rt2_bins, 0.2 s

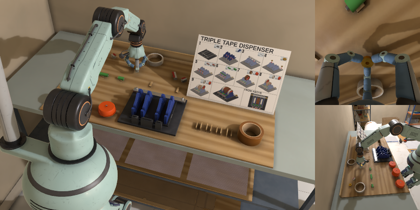R 628 27 23, 0 0 -100, 89 45 0, 22, tips 0 -20 132, 17 9 132, -16 9 132. Base. Camera -613 -478 1035, 69 21 -69, 32 -95 3

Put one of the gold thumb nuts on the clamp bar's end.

0 124 121 146 128 128 128 241 128 128 128 128 128 128 128 128 128 128 128 128
